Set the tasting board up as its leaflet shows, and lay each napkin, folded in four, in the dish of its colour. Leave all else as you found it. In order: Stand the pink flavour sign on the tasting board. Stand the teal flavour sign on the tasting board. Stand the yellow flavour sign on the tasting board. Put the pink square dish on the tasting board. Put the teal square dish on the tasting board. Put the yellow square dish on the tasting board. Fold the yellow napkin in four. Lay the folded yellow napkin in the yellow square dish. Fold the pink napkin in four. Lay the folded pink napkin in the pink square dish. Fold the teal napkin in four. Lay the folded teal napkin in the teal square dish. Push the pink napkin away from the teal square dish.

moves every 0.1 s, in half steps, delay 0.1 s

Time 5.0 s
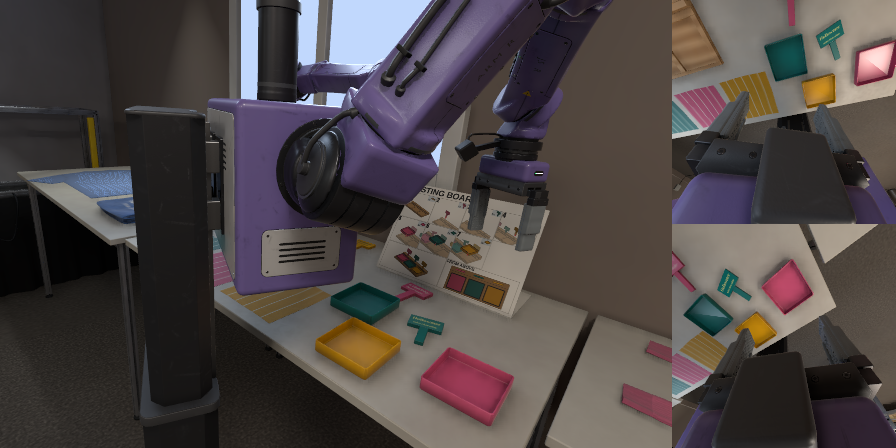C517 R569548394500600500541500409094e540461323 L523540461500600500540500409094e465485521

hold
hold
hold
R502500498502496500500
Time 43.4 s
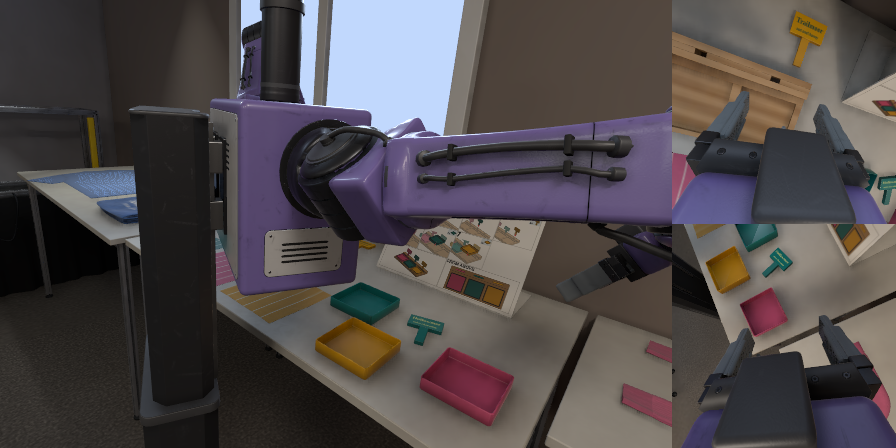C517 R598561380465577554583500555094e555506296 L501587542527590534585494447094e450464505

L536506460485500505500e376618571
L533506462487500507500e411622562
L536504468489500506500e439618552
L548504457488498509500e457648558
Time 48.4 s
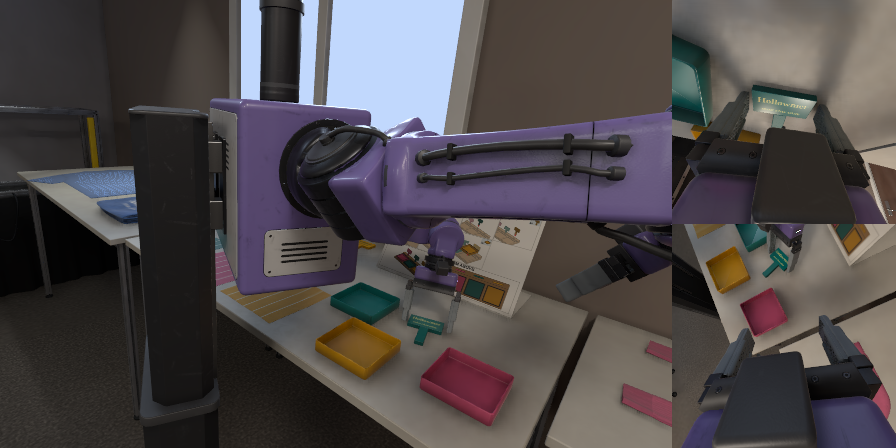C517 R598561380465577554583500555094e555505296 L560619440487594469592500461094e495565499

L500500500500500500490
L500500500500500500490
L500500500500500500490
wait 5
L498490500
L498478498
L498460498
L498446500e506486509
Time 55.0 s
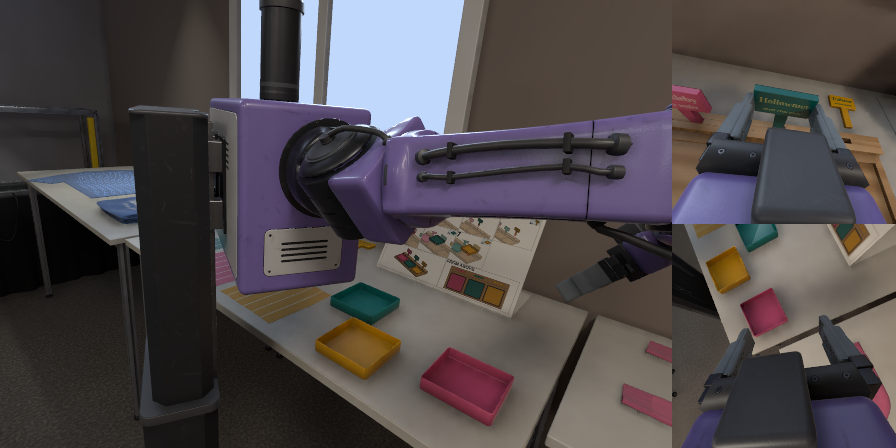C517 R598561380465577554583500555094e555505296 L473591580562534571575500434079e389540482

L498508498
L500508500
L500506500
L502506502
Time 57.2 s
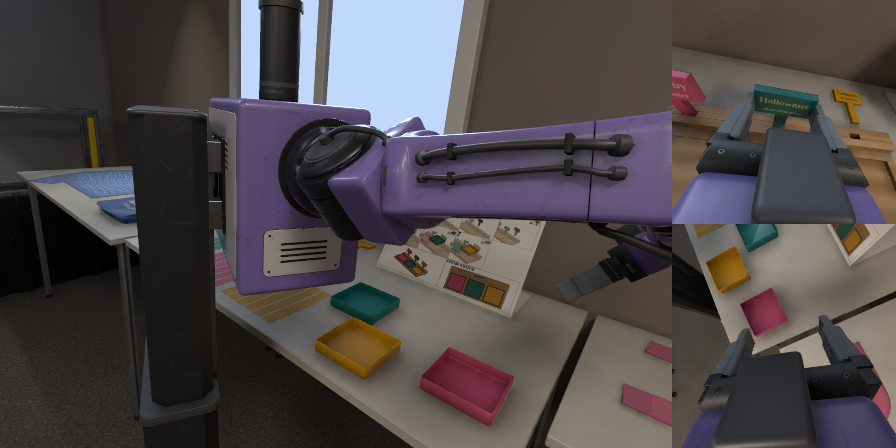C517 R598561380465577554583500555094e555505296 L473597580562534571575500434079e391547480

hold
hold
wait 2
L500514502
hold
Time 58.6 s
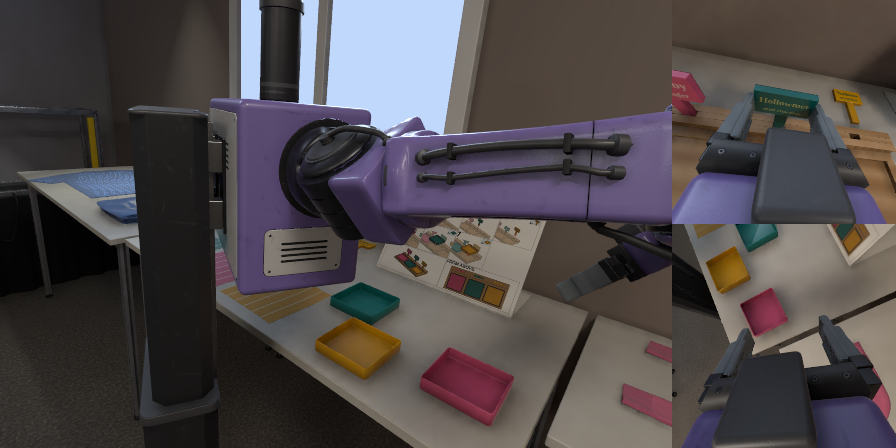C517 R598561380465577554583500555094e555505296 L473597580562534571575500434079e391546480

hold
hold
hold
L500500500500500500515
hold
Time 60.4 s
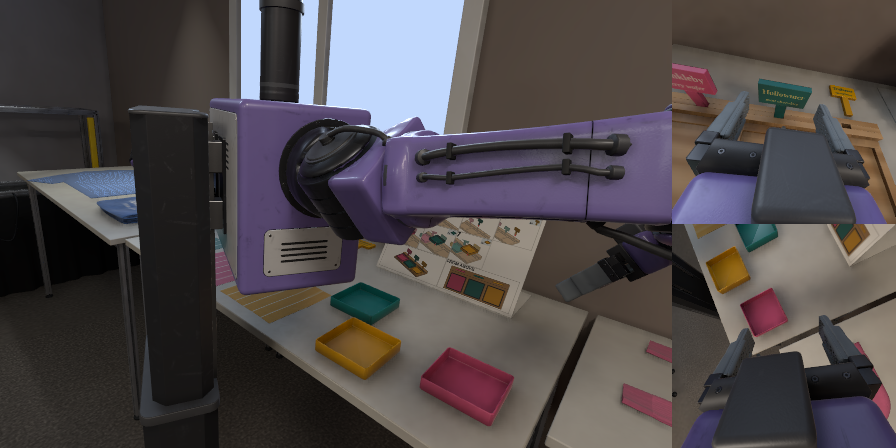C517 R598561380465577553583500555094e555505296 L468592573561536570576501434094e386535478

L549478441477500519500
L570488444472500522500
L580494444469500525500
L582496446467500527500
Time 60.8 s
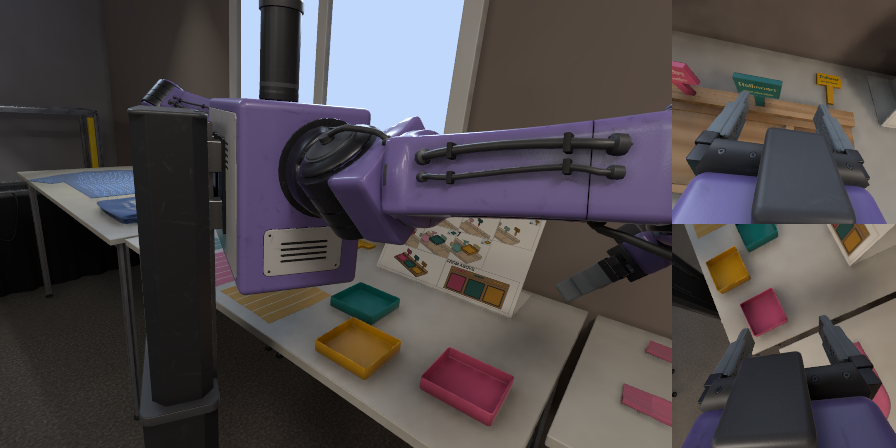C517 R598561380465577554583500555094e555505296 L474588563557549566576500435094e391506491

L581496446467500527500
L577498449469500527500
L577502457469500525500
L577510477469500525500
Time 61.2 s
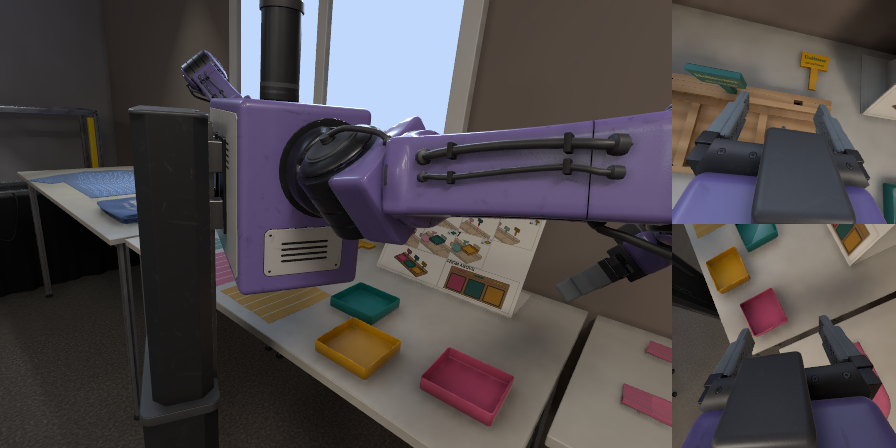C517 R598561380465577554583500555094e555505296 L489587553545571553576501435094e410486505

L580516501469500525500
L582522528472500524500e656462542
L581524544476500520500e643484537
L569522547483500514500e541550549
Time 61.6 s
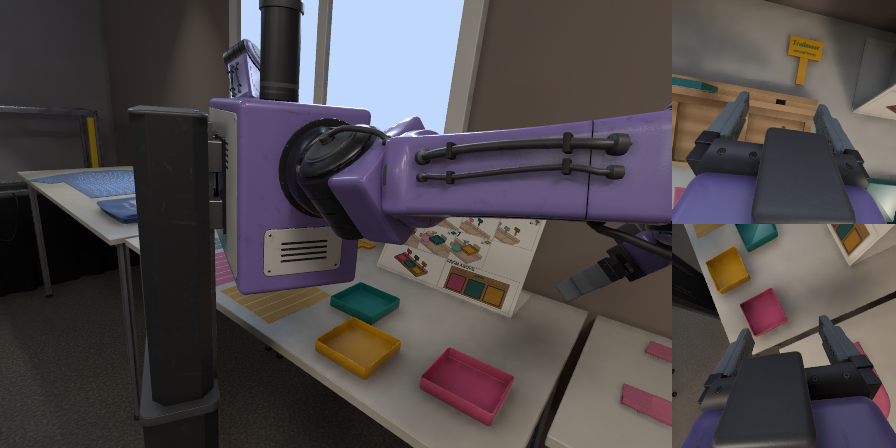C517 R598561380465577553583500555094e555505296 L502590554533586540576501435094e434476513

L553518538484500510500e450612556
L538518527484500510500e402658558
L534520525484502510500e422674547
L548526533483502514500e466698542
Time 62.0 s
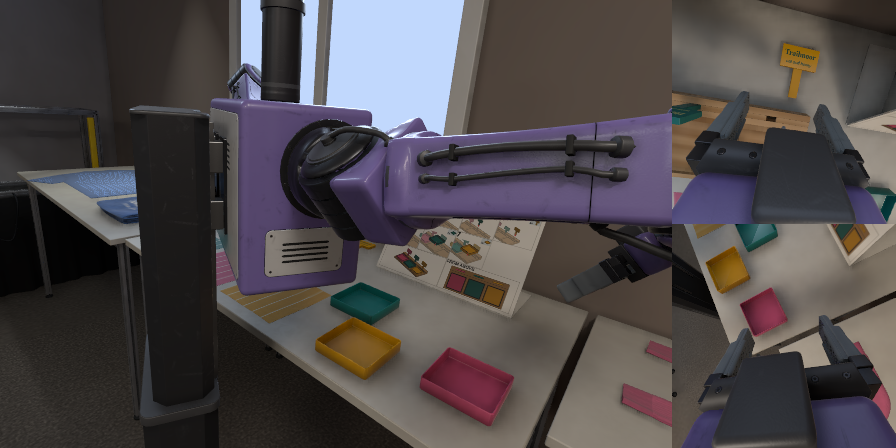C517 R598561380464577554583500555094e555505296 L511593560527591533576500435094e435490521

L562528540481502516500
L565528537481500516500
L555526535484500514500e562640513
L544526534488500513500e572582509
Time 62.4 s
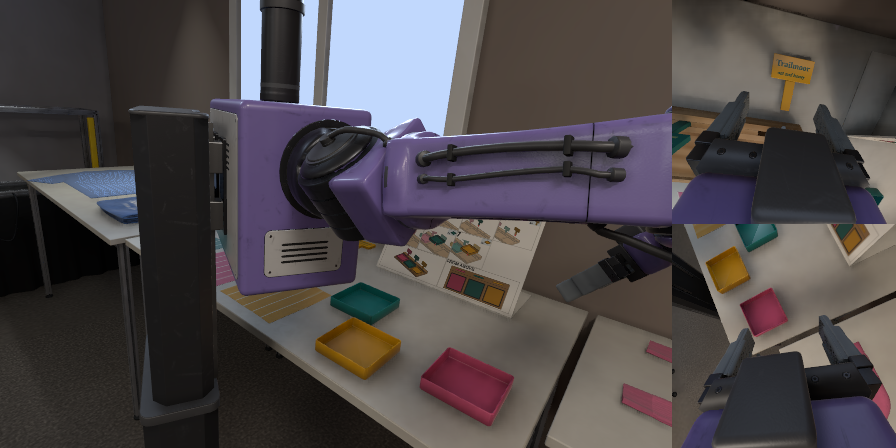C517 R598561380465577554583500555094e555506296 L520597566520596521576499434094e433523528

L539530531490500510500e576534510
L538540527492500510500e576502512
L534548524495500507500e570486512
L523552524e553492507
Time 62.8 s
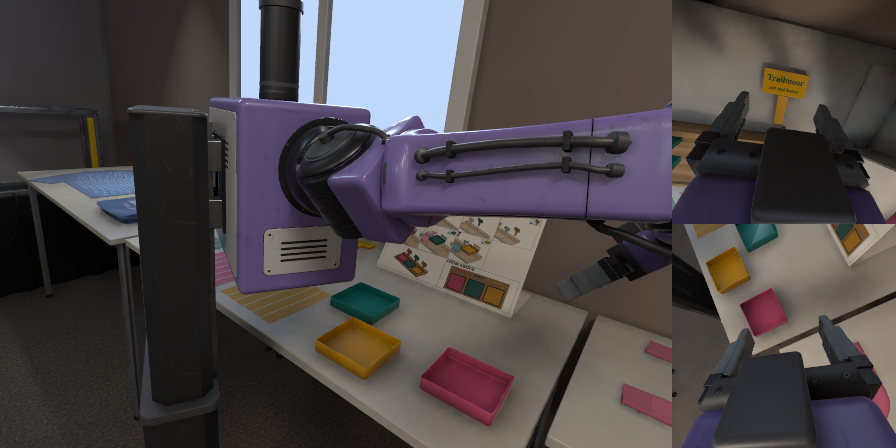C517 R598561380465577554583500555094e555505296 L528603570513598513575499434094e446534529

L512548520e537500502
L505542513e524508499
L504530509e516506499
hold
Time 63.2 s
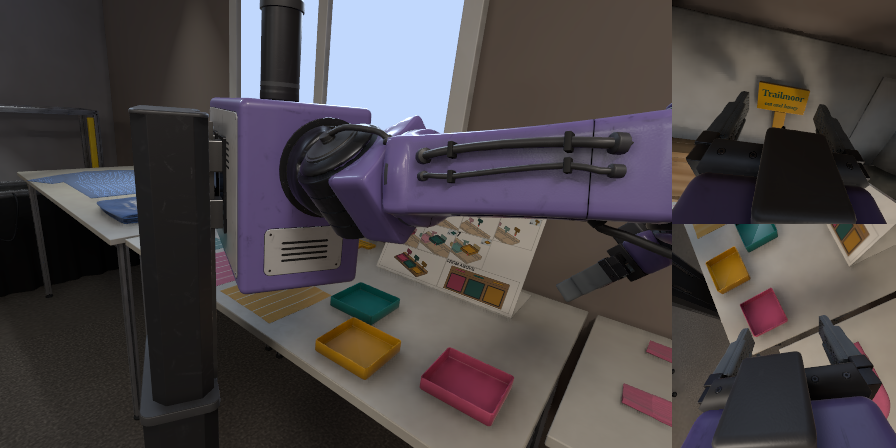C517 R598561380465577554583500555094e555505296 L532612574511599513575500434094e454533530

hold
L500500500
hold
hold
L500502500
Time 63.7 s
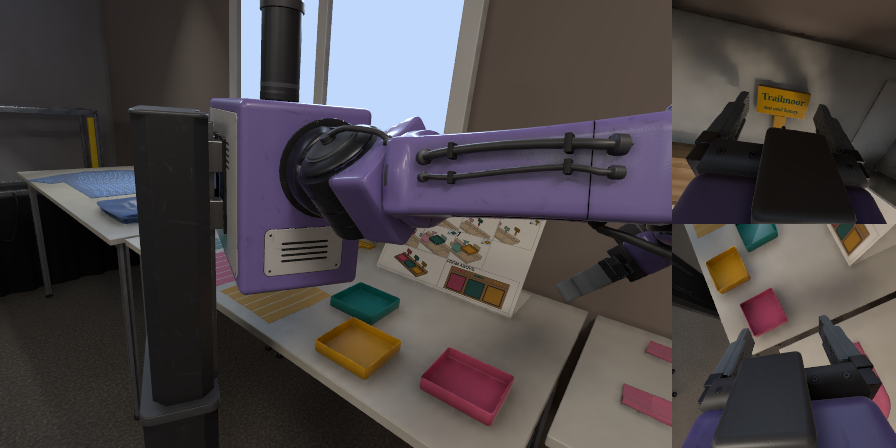C517 R598561380465577554583500555094e555505296 L532614574511598513575500434094e455534530

L500506500
L502510502
L500512502
L502514502
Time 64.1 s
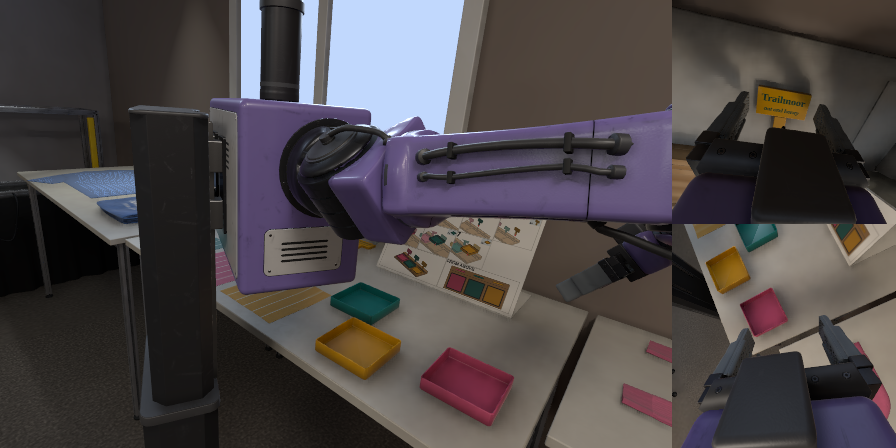C517 R598561380465577554583500555094e555505296 L532615575511598513576500434094e455534530

L500518500
L500518500
L500518500
L500514500
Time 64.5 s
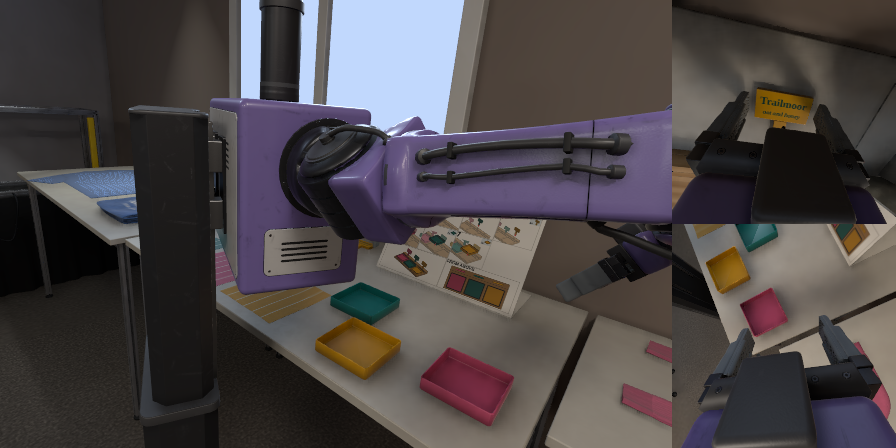C517 R598561380465577554583500555094e555505296 L532618575511598513576500434094e456535530

L500510500
hold
hold
hold
L500500500500500500460
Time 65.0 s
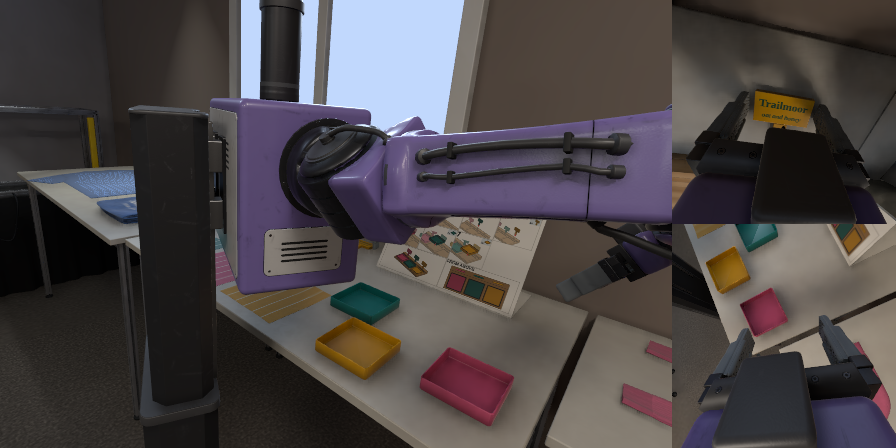C517 R598561380465577554583500555094e555505296 L532619575511598513575500434094e457536529

L500500500500500500460
L500500500500500500460
L500500500500500500490
L500500500500500500490
L500500500500500500490
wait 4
L498492498
L498482498
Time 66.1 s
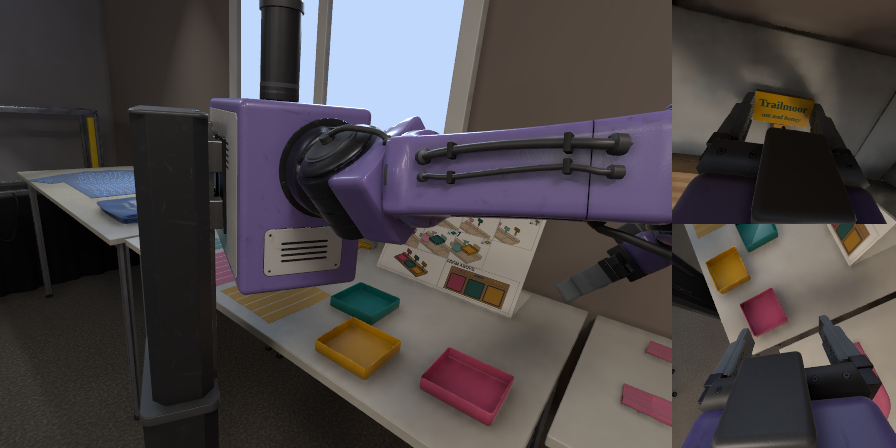C517 R598561380465577554583500555094e555505296 L532619575511598513575500434079e457536529

L498464498
L500450498
L496432493
L490422482
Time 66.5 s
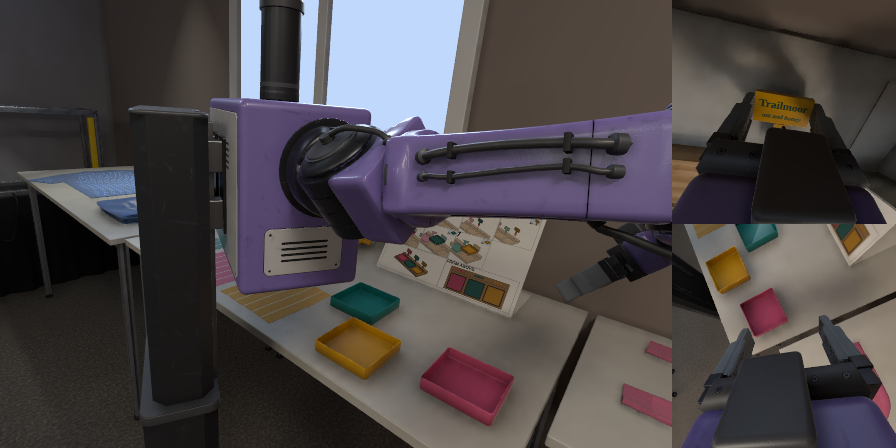C517 R598561380464577554583500555094e555505296 L532613574511598513575500434079e455534530

L477430458
L462450435
L451476414
L448492409
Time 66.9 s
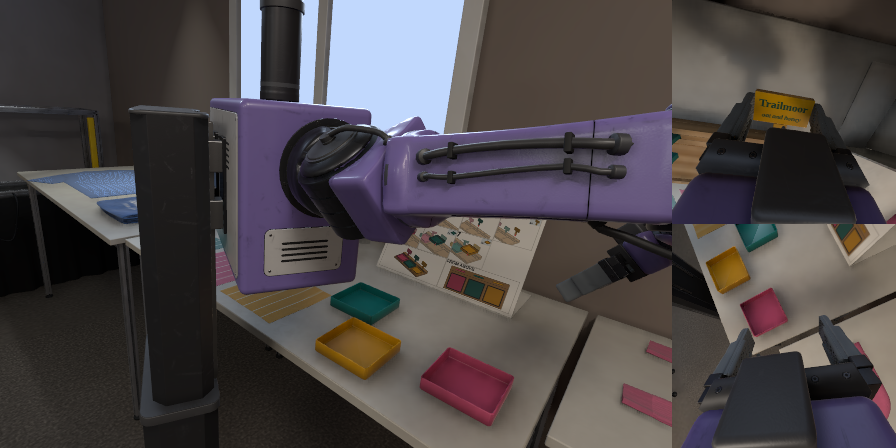C517 R598561380464577554583500555094e555505296 L528602567512598514576500434079e447528530

L446502407
L446506407
L449504405
L456504401
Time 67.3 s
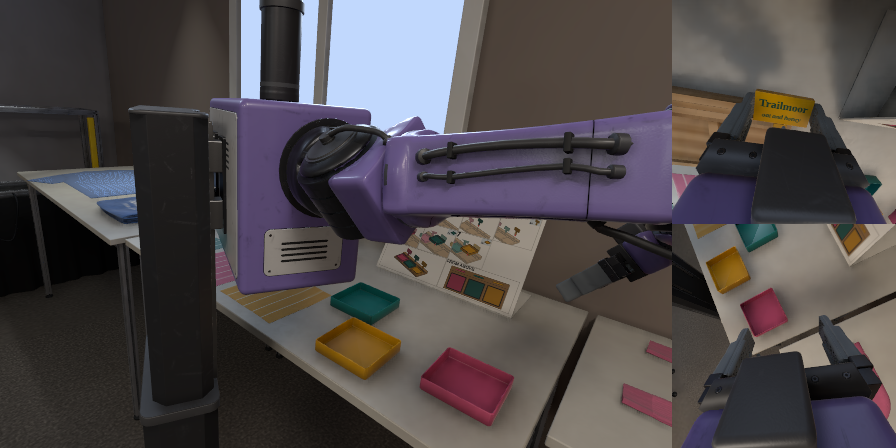C517 R598561380464577553583500555094e555505296 L518602552512598514575500434079e435523528

L476506395
L495508391
L514514391
L523516395
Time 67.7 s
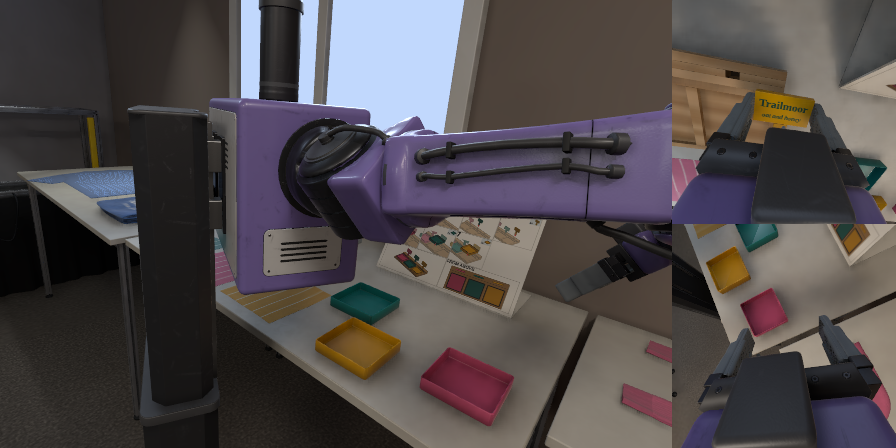C517 R598561380465577554583500555094e555505296 L514603534512598514576500434079e428521526

L527518398
L525522398
L522534410
L515550425
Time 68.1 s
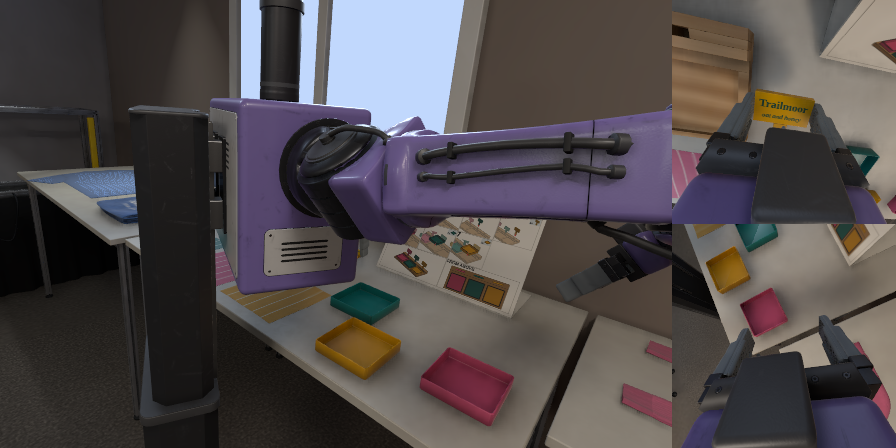C517 R598561380465577553583500555094e555505296 L518606516511598513576500435079e434524528

L509560455
L504560479
L501550496
L500536500
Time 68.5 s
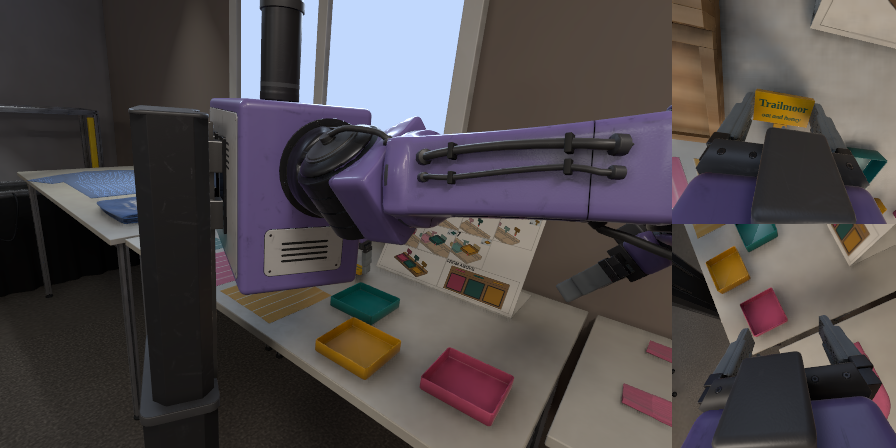C517 R598561380465577554583500555094e555505296 L520616509511598513576500434079e441529529

L500520500
hold
hold
hold
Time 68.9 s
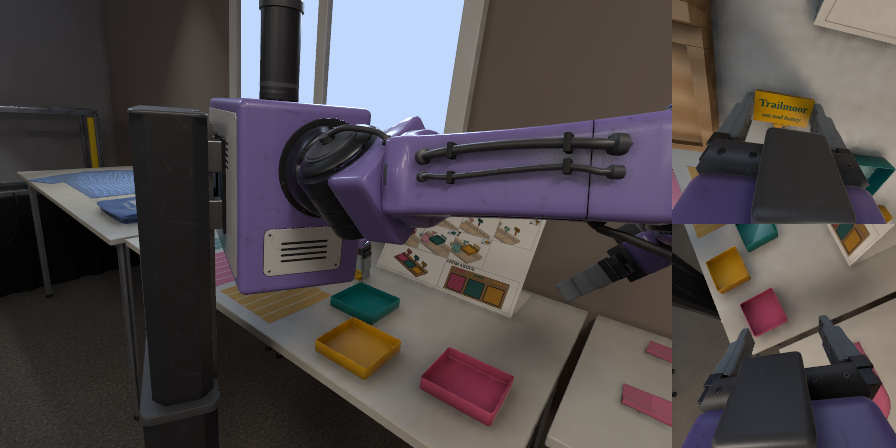C517 R598561380465577554583500555094e555505296 L520619509511598513575500434079e443530529

L498504500500500500515
hold
hold
L500500502
hold
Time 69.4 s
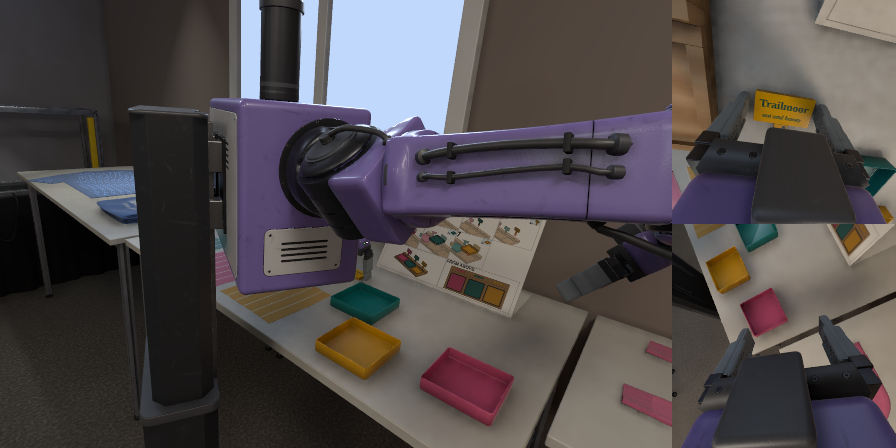C517 R598561380465577554583500555094e555505296 L520620509511598513575500434094e442530529

hold
L500498502
L500496502
L500494500497500503500
L500494498491500508500
L497496497486500511500
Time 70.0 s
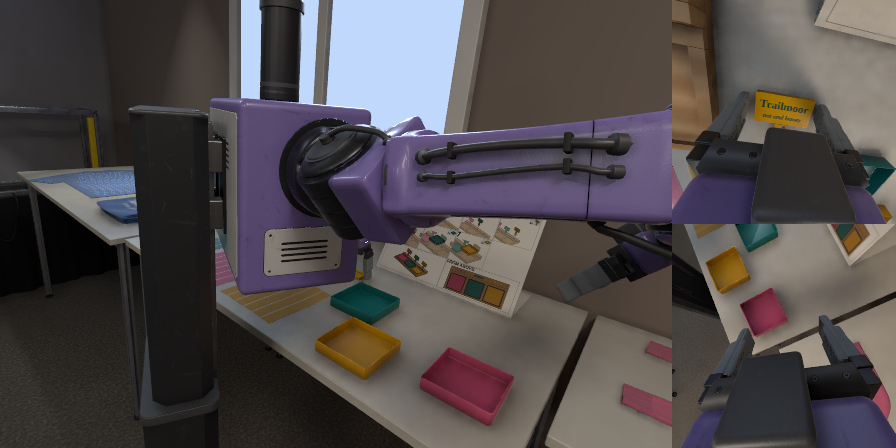C517 R598561380465577554583500555094e555505296 L520619509511599512575500434094e442530529

L497500495483500514500
L497500495481500516500
L499500494481500516500e516512501
L499498496481500516500
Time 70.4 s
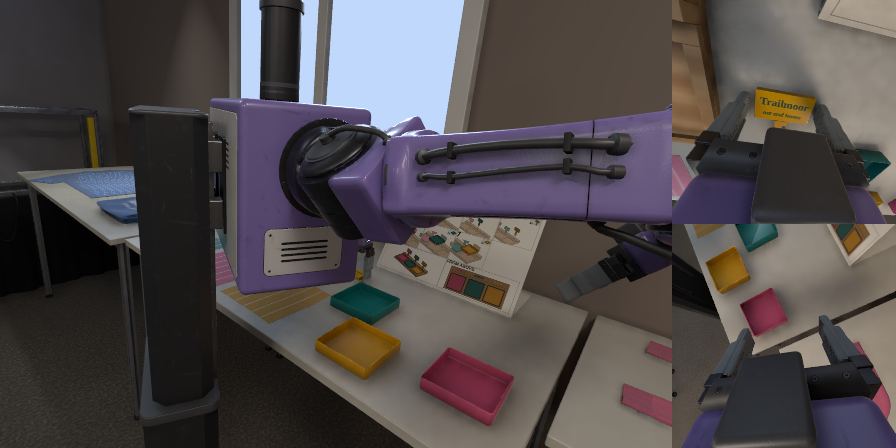C517 R598561380465577554583500555094e555505296 L519619508504600504575500434094e444530530

L497498497481500516500
L497498497481500516500
L498496498481500516500
L498496498481500516500
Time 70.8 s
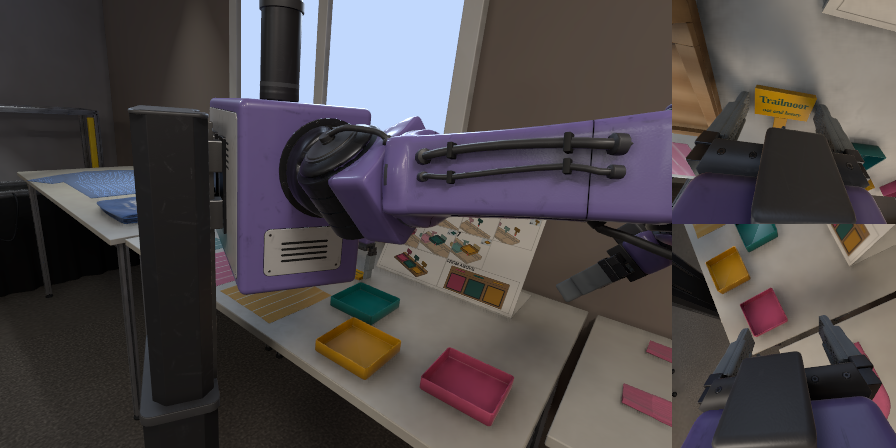C517 R598561380465577554583500555094e555505296 L519618508492599491575500434094e447532530

L500496498481500514500
L498498498483500514500
L500498498483500514500
L498500498484500514500
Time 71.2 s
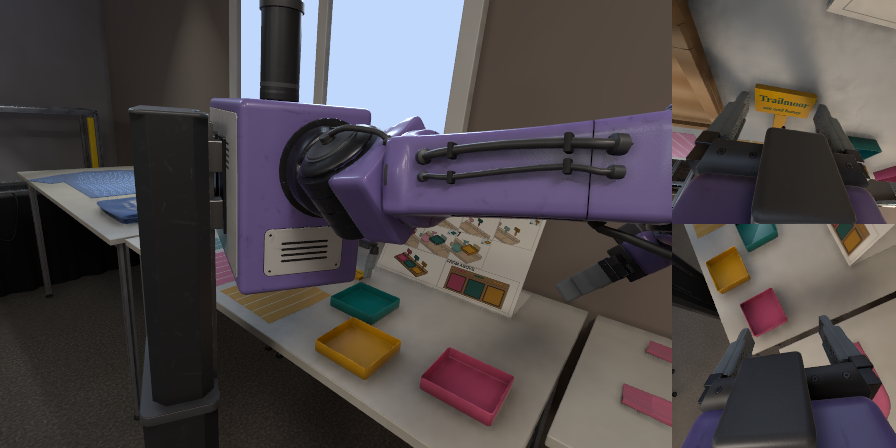C517 R598561380465577554583500555094e555505296 L519618507485597482575500434094e450533530

L498502498488500511500
hold
L498504500
hold
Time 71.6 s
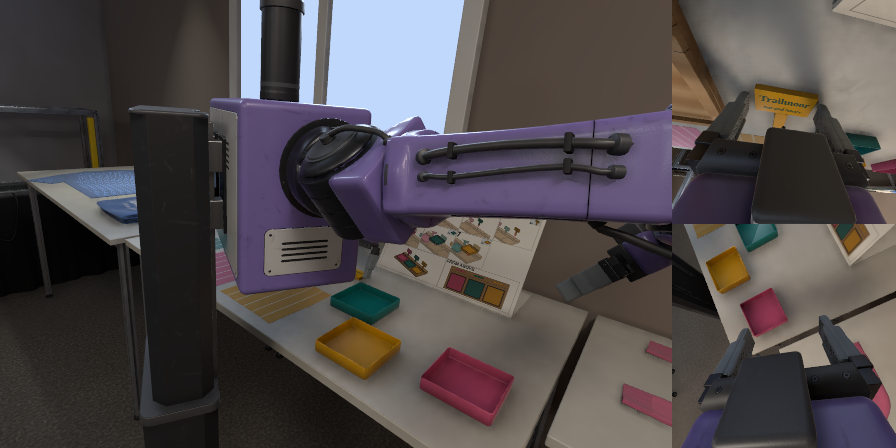C517 R598561380465577554583500555094e555505296 L518618507478594474575500434094e453534530

L500502500
hold
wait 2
L500500500500500500493
hold
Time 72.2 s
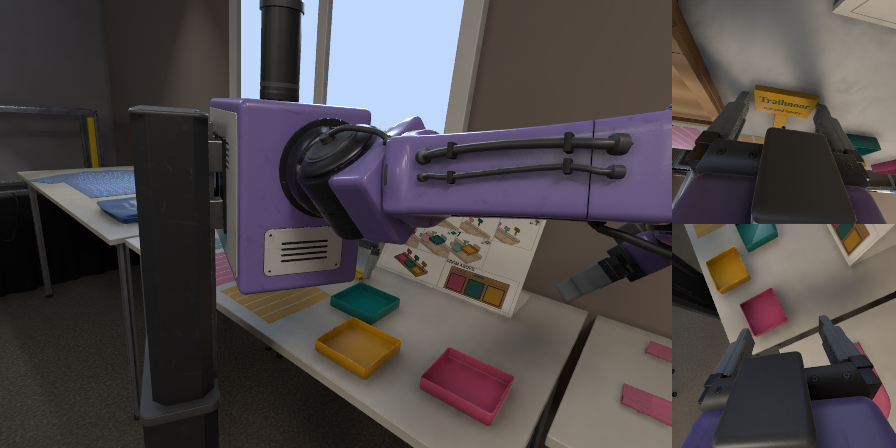C517 R598561380465577554583500555094e555505296 L518619507478594474575500434094e454534530

L498502500500500500493
hold
hold
L500500502
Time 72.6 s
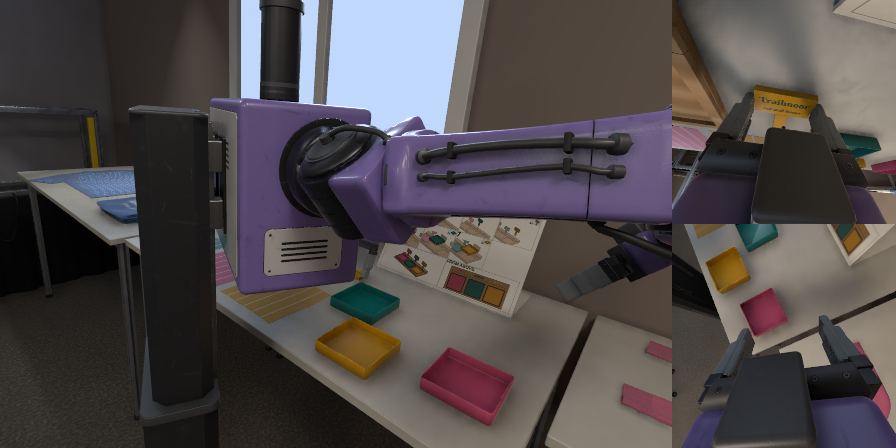C517 R598561380465577554583500555094e555505296 L518619507478594474575500434080e454534530

hold
hold
hold
L500500500500500500490
L500500498500500500490
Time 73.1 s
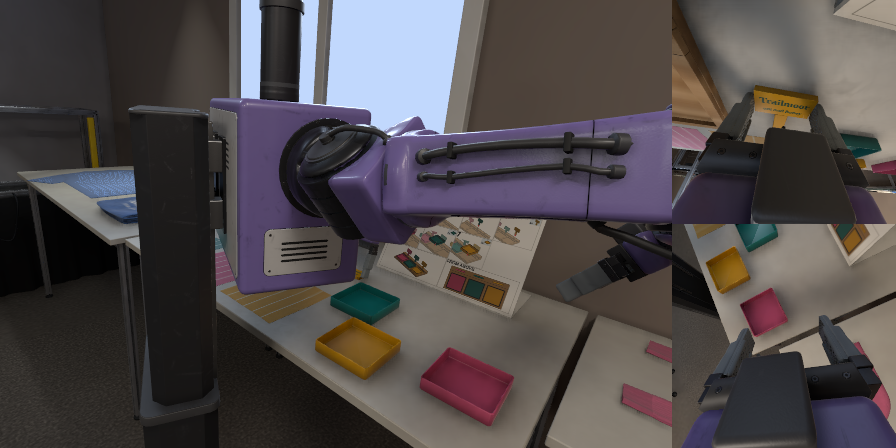C517 R598561380465577554583500555094e555505296 L518619507478594474575500434080e454534530

L500500498500500500490
hold
L500500500
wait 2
L502492500
L502480500
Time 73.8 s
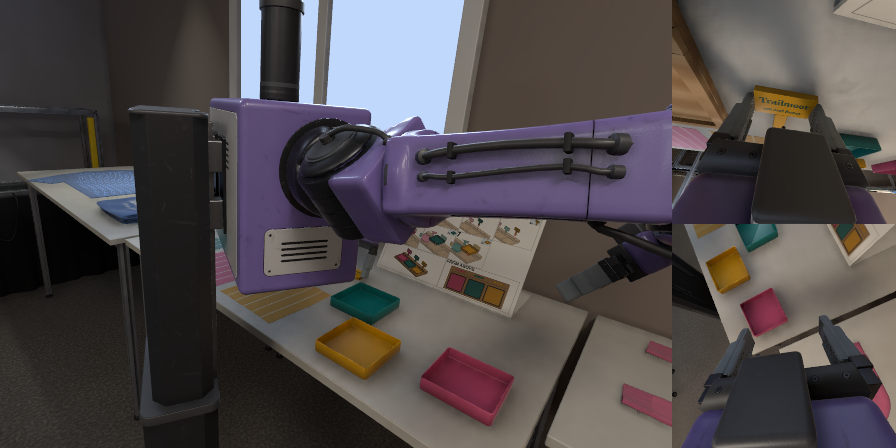C517 R598561380465577554583500555094e555505296 L518619507478594474575500434079e454534530

L502462500
L500446500
L497426507503500497500
L495416513510500492500
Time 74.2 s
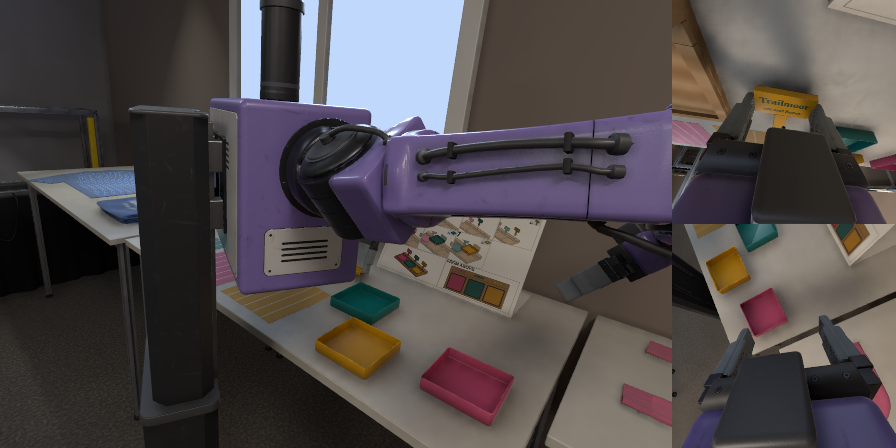C517 R598561380464577554583500555094e555505296 L518614507478594475575500434079e452532530

L491424526519500486500
L491440535524500480500
L491458543530500475500
L491468545531500473500
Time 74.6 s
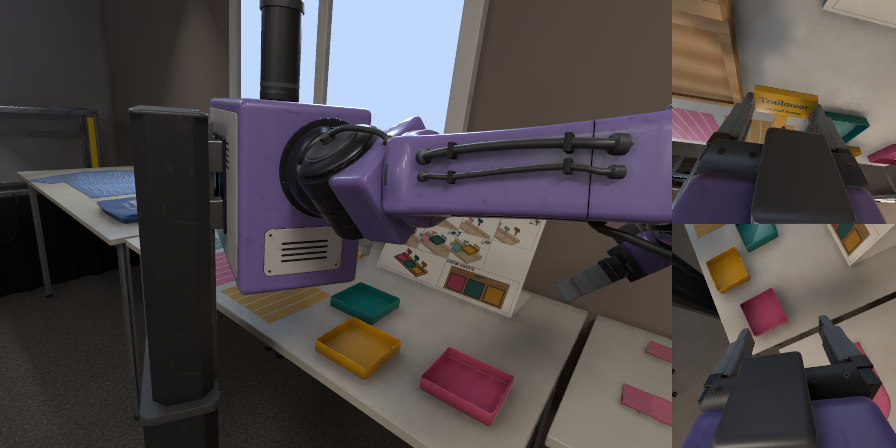C517 R598561380464577554583500555094e555505296 L517601511485597483575500434079e445526530

L490476547531500473500
L489478545531500473500
L492476547531500475500
L494472546533500473500
